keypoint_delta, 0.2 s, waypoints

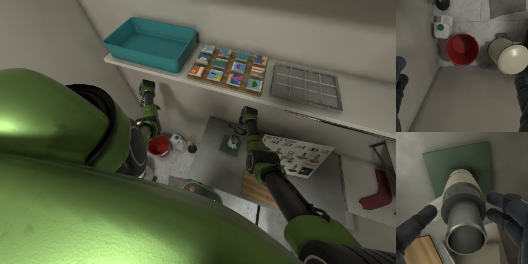R 268 868 394, 1 100 3, 47 -3 88, 59, tips 0 -39 145, 12 37 146, -12 37 146. L -344 830 565, 0 100 0, -45 0 -89, 126, tips 0 75 145, 12 -74 147, -12 -74 147. Base. Camera 1029, 0 89 45, 100 0 0

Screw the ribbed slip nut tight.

R499500501526498522477500475t500515500i500491500m500485500 L500499499501501501501501501 B500500500
